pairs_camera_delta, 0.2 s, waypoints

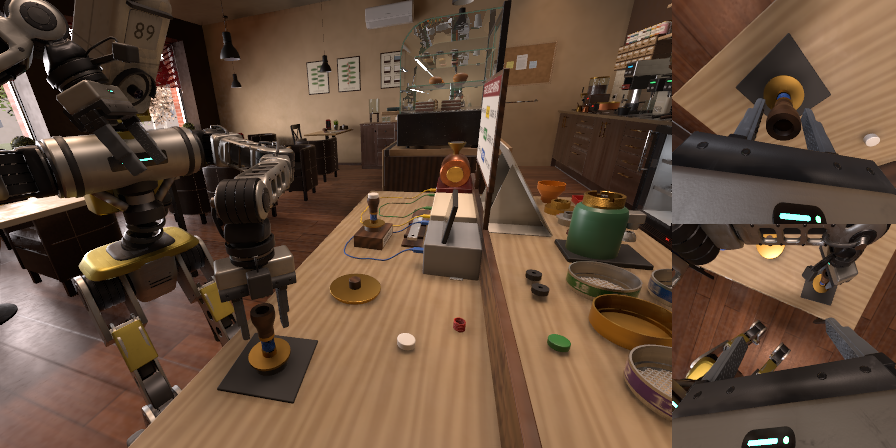R -313 -106 501, 47 78 42, 26 33 -91, 110. L -116 163 490, 6 93 35, 92 -19 35, 52. Base. Camera 406, -6 -93 -36

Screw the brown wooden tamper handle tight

R: position x=+0 y=+0 z=+0 | L: position x=+0 y=-1 z=+0 rotation rx=-0.7 ry=-10.4 rz=-3.5 | base forward=+0 left=+0 turn_left=+0.0
